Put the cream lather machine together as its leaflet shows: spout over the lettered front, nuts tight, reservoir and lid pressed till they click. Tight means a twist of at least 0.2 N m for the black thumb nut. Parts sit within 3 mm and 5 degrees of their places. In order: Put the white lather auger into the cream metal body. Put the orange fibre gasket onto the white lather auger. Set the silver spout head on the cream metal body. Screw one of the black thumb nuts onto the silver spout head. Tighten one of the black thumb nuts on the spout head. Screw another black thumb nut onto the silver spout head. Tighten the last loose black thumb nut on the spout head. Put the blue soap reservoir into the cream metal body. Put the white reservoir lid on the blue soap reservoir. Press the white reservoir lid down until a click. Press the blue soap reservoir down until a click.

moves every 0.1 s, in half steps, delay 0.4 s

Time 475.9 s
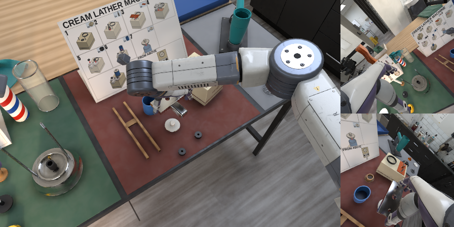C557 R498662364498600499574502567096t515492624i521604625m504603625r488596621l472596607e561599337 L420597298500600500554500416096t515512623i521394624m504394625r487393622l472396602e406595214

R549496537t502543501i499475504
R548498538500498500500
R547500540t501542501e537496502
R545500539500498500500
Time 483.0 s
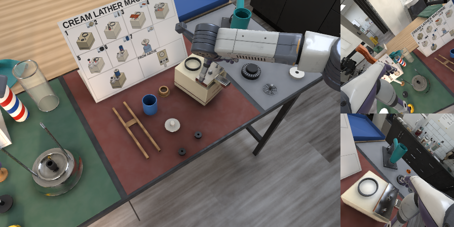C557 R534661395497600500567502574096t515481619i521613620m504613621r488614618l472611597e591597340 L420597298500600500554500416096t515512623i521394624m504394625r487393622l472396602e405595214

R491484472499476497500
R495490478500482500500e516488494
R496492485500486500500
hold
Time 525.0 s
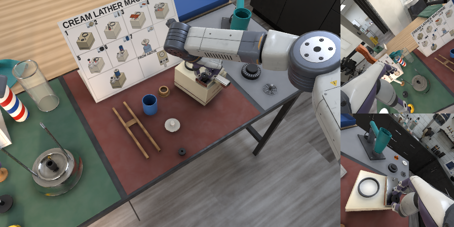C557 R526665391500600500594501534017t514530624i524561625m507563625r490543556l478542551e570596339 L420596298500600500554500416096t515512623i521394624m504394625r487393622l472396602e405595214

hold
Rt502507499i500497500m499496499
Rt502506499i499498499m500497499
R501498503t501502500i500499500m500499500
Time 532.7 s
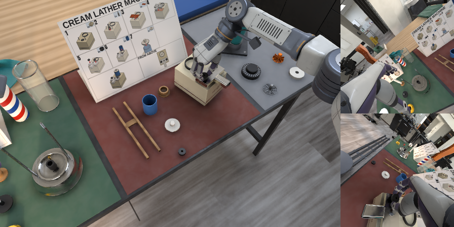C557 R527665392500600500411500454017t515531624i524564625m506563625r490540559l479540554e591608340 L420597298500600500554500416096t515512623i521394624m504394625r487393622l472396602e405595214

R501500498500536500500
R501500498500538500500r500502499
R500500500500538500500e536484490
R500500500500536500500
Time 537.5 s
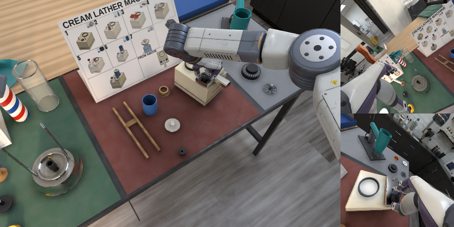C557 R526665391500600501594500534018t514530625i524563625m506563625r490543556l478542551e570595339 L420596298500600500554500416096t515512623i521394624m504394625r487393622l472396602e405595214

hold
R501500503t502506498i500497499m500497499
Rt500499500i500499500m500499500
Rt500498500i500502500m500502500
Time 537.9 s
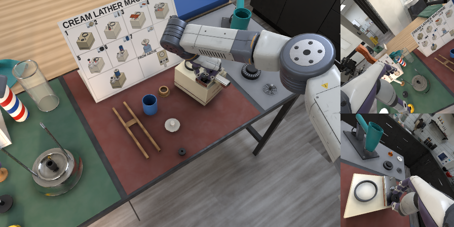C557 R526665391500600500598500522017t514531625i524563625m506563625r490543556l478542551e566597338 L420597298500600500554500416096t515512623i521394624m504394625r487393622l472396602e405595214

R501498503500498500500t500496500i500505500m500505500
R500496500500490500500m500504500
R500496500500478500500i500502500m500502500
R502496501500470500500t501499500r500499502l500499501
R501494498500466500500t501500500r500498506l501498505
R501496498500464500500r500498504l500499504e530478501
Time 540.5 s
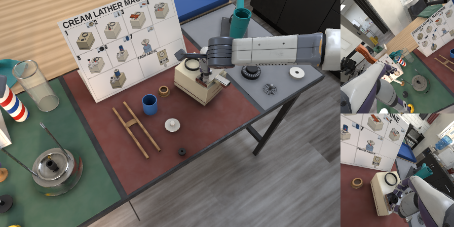C557 R526663391500600500502500600026t515526625i524567625m506567625r490540566l479539559e600590337 L420597298500600500554500416096t515512623i521394624m504394625r487393622l472396602e405595214

R502500501499462502500
R502500501502464501500e519500493
R500500500500464500500
R500498500500464500500
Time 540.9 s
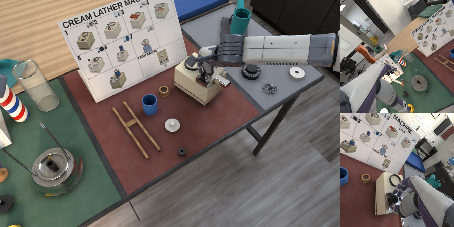C557 R527663391501600500471500596026t515526625i524567625m506567625r490540566l479539559e606590336 L420597298500600500554500416096t515512623i521394624m504394625r487393622l472396602e405595214

R502500501500464500500
R502502501500464500500
R502500501499462502500
R500500500500462500500
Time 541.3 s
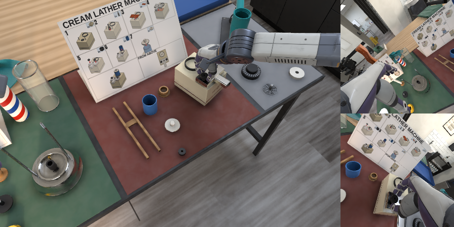C557 R527663391500600500446500584026t515526625i524567625m506567625r490540566l479539559e611591334 L420597298500600500554500416096t515512623i521394624m504394625r487393622l472396602e406595214

R500500500500464500500
R500500500500464500500
R502500501500462500500e496514505
R502500501500462500500
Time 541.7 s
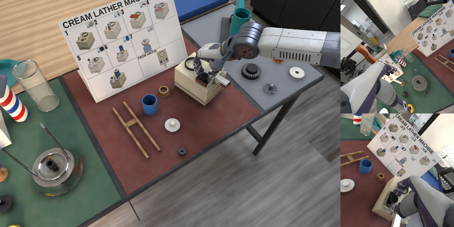C557 R527663391500600500425500566026t515526625i524567625m506567625r490540566l479539559e613593334 L420596298500600500554500416096t515512623i521394624m504394625r487393622l472396602e406595214

R499500502500462500500
R500502500500464500500
R498500499500462500500
R500500500500462500500
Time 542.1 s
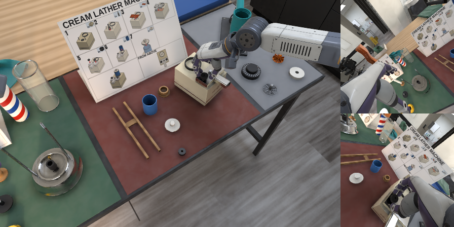C557 R527663391500600500410500543026t515526625i524567625m506567625r490540566l479539559e613597334 L420596298500600500554500416096t515512623i521394624m504394625r487393622l472396602e405595214

R500500500500462500500
R500502500500464500500
R500502500500464500500
R500500500500464500500e466506510
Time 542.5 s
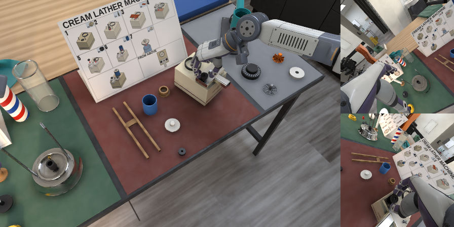C557 R527663391500600500401500516026t515526625i524567625m506567625r490540566l479539559e611601335 L420597298500600500554500416096t515512623i521394624m504394625r487393622l472396602e405595214

R499500502500464500500
R499502502500462500500
R500506500500464500500
R500508500500468500500
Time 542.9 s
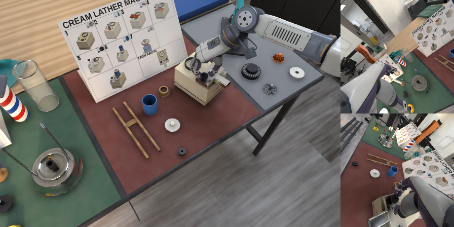C557 R527663391500600500401500489026t515526625i524567625m506567625r490540566l479539559e605605337 L420596298500600500554500416096t515512623i521394624m504394625r487393622l472396602e405595214

R500508500501474498500
R500504500501486498500
hold
hold
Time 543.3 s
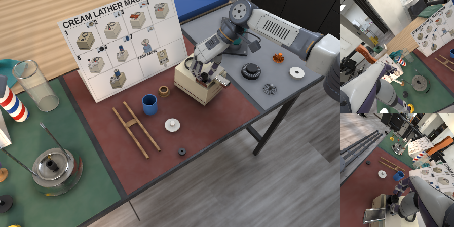C557 R527664391499600500407499462026t515526625i524567625m506567625r490540566l479539559e597606339 L420597298500600500554500416096t515512623i521394624m504394625r487393622l472396602e405595214

hold
Rt500506500i500495500m500495500
hold
Ri500495500m500495500
Rt500501500i500499500m500499500
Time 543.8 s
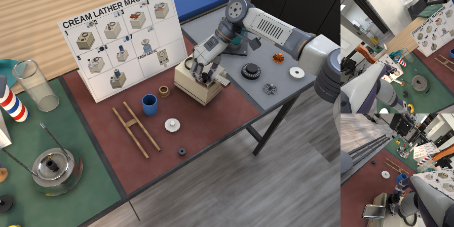C557 R527665391500600500411500454026t515526625i524567625m506567625r490540566l479539559e592608340 L420596298500600500554500416096t515512623i521394624m504394625r487393622l472396602e405595214

Rt501505498i499497499m500498499
Rt501510497i499495498m500496498r500500497l500500498
Rt501512496i499494498m500494497
Rt501511497r500500497l501500497
Ri499493498r500500497
Rt501508498i499494499m500496499l501501498
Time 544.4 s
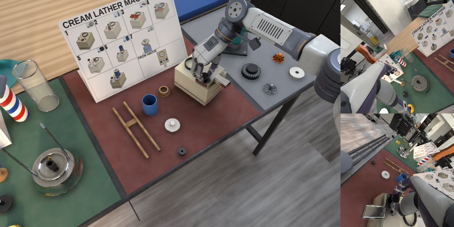C557 R527665391500600501411500454019t515530625i524564626m506564626r490540566l479539559e592608340 L420597298500600500554500416096t515512623i521394624m504394625r487393622l472396602e405595214

Rt501507499i499495499r500500497l500500498
Rl500500498
Rt501507498r500501497l500500498
R500500500500504500500l500501498
R500500500500514500500
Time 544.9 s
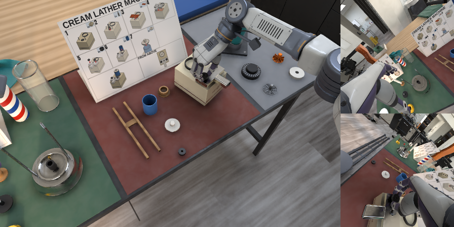C557 R527665391500600500411500454017t515531624i524564625m506563625r490540561l479539556e592608340 L420597298500600500554500416096t515512623i521394624m504394625r487393622l472396602e405595214

R502500501500526500500
R502500501500534500500r500501499l500501499e540488495
R500498500499536502500t502509498
R500498500499538502500i499494498m499495498l500501499
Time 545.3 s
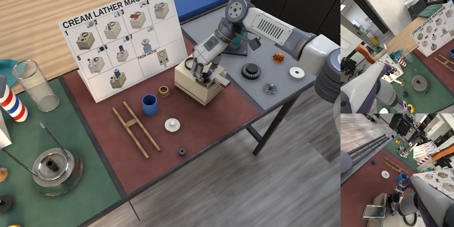C557 R527665391500600500411500455018t515531624i524564626m507563625r490541558l479540553e592608340 L420597298500600500554500416096t515512623i521394624m504394625r487393622l472396602e405595214

R500500500500538500500t502511497r499501499
R501498498500536500500t501507498i499495498m500496498
R500498500500536500500m500497499
R500500500500536500500i499495499e526480492 Le501500498
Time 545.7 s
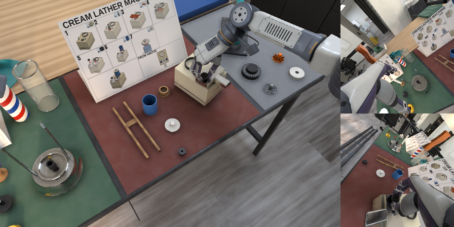C557 R527665391500600500404500473018t515531624i524564626m507564625r490541557l479541552e600606338 L420596298500600500554500416096t515512623i521394624m504394625r487393622l472396602e405595214

R500498500500536500500
R502498501500538500500
R500500500500538500500
R500500500502536501500
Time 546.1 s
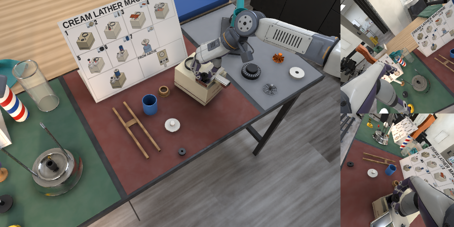C557 R527665391500600500400500504018t514531624i524564625m506563625r490542556l478542551e608604337 L420597298500600500554500416096t515512623i521394624m504394625r487393622l472396602e405595214

R502498501500536500500
R501498503500538500500e502470496
R499500502500538500500
R500500500500536500500
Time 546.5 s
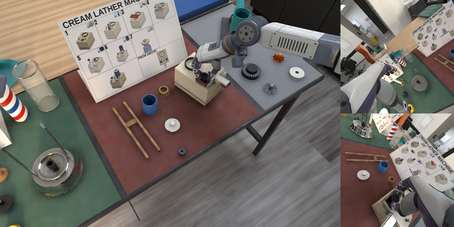C557 R527665391500600500405500532018t514531624i524564626m506563625r490542556l478542551e612600335 L420596298500600500554500416096t515512623i521394624m504394625r487393622l472396602e405595214

R500500500500536500500
R500502500500538500500e495494502
R500502500500538500500 Le500504504
R500502500500538500500
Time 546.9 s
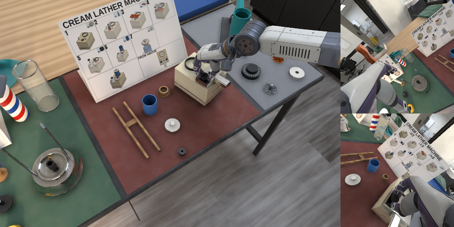C557 R527665391500600500418500557017t515531624i524564626m506563625r490542556l478542551e613594334 L420597298500600500554500416096t515512623i521394624m504394625r487393622l472396602e405595214

R500502500498538499500
R500500500498538499500
R500500500501536498500
R500500500501536498500
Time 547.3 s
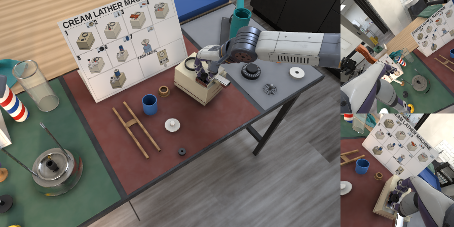C557 R527665391500600500436500577017t514531624i524563626m506563625r490542556l478542551e612592334 L420596298500600500554500416096t515512623i521394624m504394625r487393622l472396602e405595214

R500500500500538500500
R500500500500538500500
R499500502500536500500
R499500502500536500500
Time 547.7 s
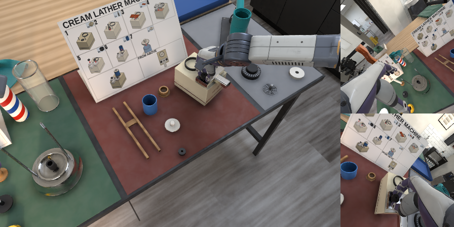C557 R527665391500600500457500590017t514531624i524563626m506562625r490542556l478542551e609591335 L420597298500600500554500416096t515512623i521394624m504394625r487393622l472396602e405595214

R499500502500538500500t503509498
R497500501500538500500t503510498
R499500502500536500500t503509498e464492505
R499500502500536500500t503510497
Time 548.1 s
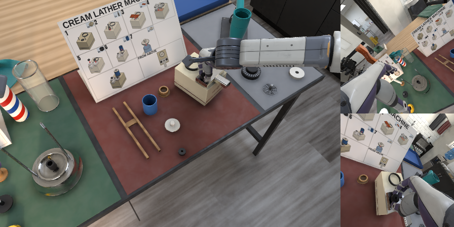C557 R527665391500600500487500599017t514530624i524563625m506562625r490542556l478542551e604591336 L420597298500600500554500416096t515512623i521394624m504394625r487393622l472396602e405595214

R499500502498536499500t503512497i499495498m500497499r500501499
R499500502498536499500
R499500502501538498500
R499500502500538500500
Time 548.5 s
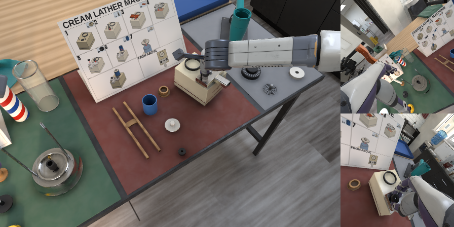C557 R527665391500600500511500599017t514530624i524563625m506562625r490542556l478542551e598590338 L420596298500600500554500416096t515512623i521394624m504394625r487393622l472396602e405595214

R499500502500536500500
R499500502500536500500
R499502502500536500500e462502502
R499502502498536499500
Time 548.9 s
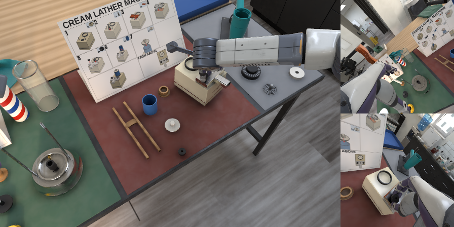C557 R527665391500600500541500591017t515530624i524563625m506562625r490543556l478542551e590590339 L420596298500600500554500416096t515512623i521394624m504394625r487393622l472396602e406596215

R499500502498538499500
R498500504500538500500
R498502504500536500500
R499500502500536500500
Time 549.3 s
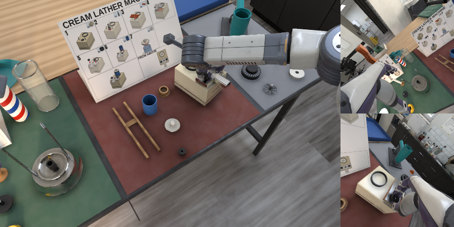C557 R526665391500600500565500576017t514530624i524563625m506562625r490543556l478542551e583592339 L420597298500600500554500416096t515512623i521394624m504394625r487393622l472396602e406596215

R501500503500536500500e463504498
R500502504500536500500
R500500504500534500500
R501500503499530502500
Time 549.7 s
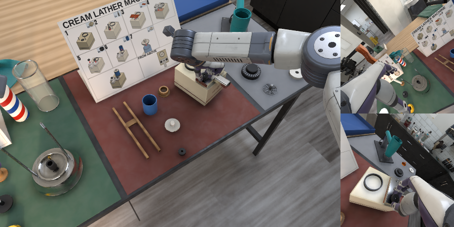C557 R526665391500600500583500555017t514531624i524563625m506562625r490543556l478542551e575594339 L420596298500600500554500416096t515512623i521394624m504394625r487393622l472396602e406596215

R501500503499520502500e479502499
R501500503500510500500
hold
hold
